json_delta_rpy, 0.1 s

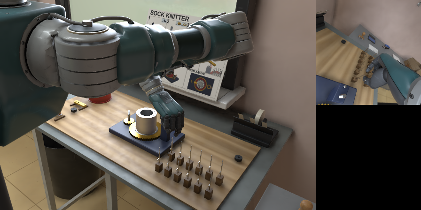R 430 -170 125, -3 -10 -99, -29 -95 10, 6, tips 15 30 124, 16 59 125, 6 44 74, -10 40 66, -21 39 59. Base. Camera -275 -455 636, 79 38 -48, 45 -89 4

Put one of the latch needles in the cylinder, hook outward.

{"arm": {"position": {"x": 0.3, "y": 0.1, "z": -2.3}, "grip": 0.00}}
